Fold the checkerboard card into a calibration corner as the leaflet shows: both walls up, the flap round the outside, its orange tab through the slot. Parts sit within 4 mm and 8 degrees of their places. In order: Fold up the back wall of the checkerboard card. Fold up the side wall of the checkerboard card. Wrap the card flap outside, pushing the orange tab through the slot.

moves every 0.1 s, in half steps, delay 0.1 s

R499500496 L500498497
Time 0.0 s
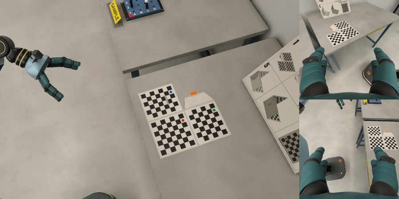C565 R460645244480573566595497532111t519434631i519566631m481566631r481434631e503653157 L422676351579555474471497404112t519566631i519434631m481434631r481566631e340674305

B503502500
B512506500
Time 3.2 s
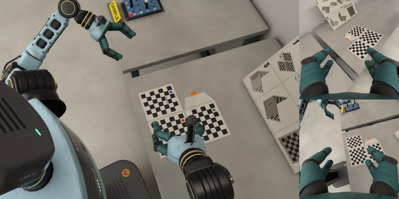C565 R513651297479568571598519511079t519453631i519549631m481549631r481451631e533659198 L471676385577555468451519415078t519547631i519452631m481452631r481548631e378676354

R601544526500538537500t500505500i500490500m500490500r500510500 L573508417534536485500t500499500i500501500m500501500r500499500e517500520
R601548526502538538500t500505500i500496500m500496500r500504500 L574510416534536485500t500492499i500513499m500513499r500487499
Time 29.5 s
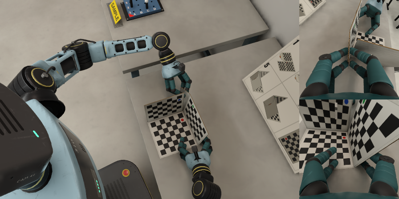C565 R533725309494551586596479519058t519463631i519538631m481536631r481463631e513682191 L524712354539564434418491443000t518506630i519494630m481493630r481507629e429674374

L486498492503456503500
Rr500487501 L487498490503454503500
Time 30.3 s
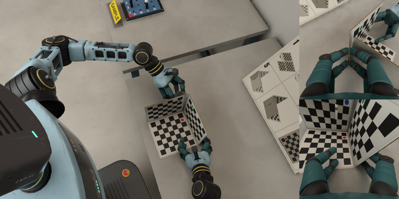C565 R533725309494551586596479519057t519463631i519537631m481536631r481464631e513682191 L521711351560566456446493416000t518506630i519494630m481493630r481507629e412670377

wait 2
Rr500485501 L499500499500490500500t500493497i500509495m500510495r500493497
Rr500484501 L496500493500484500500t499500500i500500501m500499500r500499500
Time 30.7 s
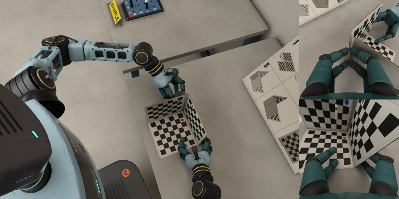C565 R533725309494551586596479519057t519463631i519537631m481536631r481464631e513682191 L521711351560566456446493416000t518506630i519494630m481493630r481507629e412670377

L493498490t500502500i500498500m500498500r500502500
L489500489500494500500t500504500i500496500m500496500r500504500
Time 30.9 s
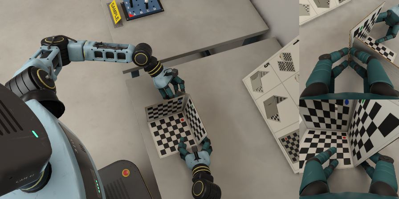C565 R533725309494551586596480519057t519463631i519537631m481536631r481464631e513682191 L520711351562566458449493414000t518507630i519493630m481492630r481507630e410670377

R499526501500502492500 L486502492499510499500t501512500i500489499m500491499r500512500
R499524501501502490500i500499500 L483502495499526496500t500514501i500485500m500487500r500517501
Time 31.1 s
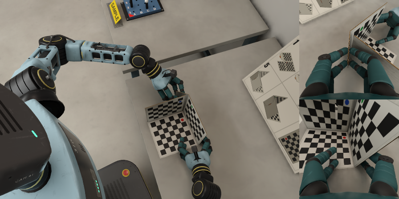C565 R533725309494551586596479519056t519463631i519536631m481536631r481464631e513682191 L519711350563566460452493413001t518508630i519491631m481489631r481509630e409669378

R499524501501502487500i500501500r500483500 L480506497499538496500t500511501i500485500m500487500r500514501
R499524501501500487500i500502500 L476508499499546493500i500492501m500490500r500507501
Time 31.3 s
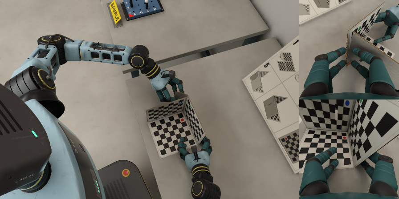C565 R532725309495551586596479518055t519463631i519535631m481536631r481464631e513682191 L518711349562566457448493415017t519517630i519484630m481482631r481516630e408669378

R499524501501500487500 L475510497499550493500i500498500m500494499
R499524501501500487500r500482500 L476512496500550492500t500501500i500502500r500499500
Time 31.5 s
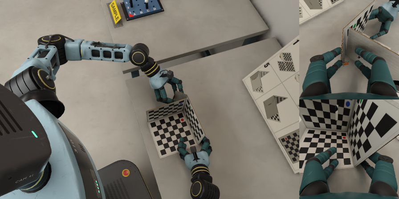C565 R532725309496550586596477518056t519463631i519535631m481536631r481464631e513682190 L516711349557565450438494422029t518521631i519476631m481474631r481523631e409669378

R499524501501502487500 L480514497499550493500t500499500i500502500
L483516497500550494500t500496499i500509498m500507499r500494499
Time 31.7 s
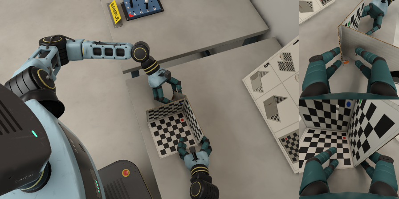C565 R532725309497550586595475518057t519463631i519536631m481536631r481464631e513682190 L514712348551563442428496431032t518522631i519473631m481472630r481523631e410670377

R499524501501502490500 L487514499499550496500t500491498i500515496m500514498r500488497
L491512497500546497500t500494498i500514496m500512498r500491497
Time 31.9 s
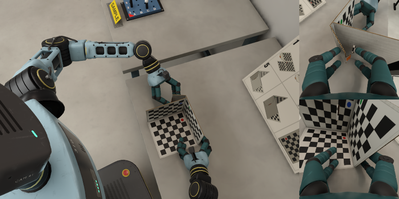C565 R532724309498550587595473518057t519463631i519537631m481536631r481464631e512683190 L512713348544562435419497442032t518521631i519473632m481472630r481522631e412671377

R500526500500500492500r500481500 L496512496500538497500t500504501i500502500m500501501r500504501
R500526500500500492500 L497510492501528499500
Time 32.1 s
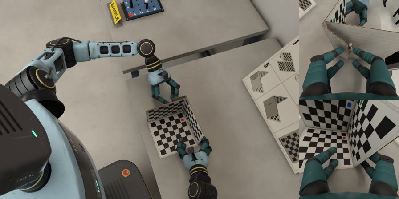C565 R532724309498549587594472518057t519463631i519537631m481536631r481464631e512683189 L511714348536562430412498453018t518515629i519481630m481481629r481515629e416673376

L499508493501520499500i500494502
Rr500480500 L500506492i500495502
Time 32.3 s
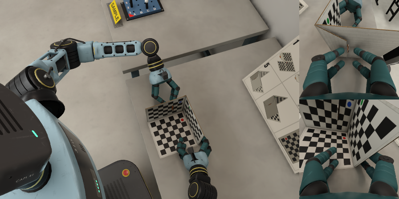C565 R532724309498549587594472518057t519463631i519537631m481536631r481464631e512683189 L510715347530561427408499461023t518520631i519481630m481480630r481519630e419673376

R501526501
L503502494
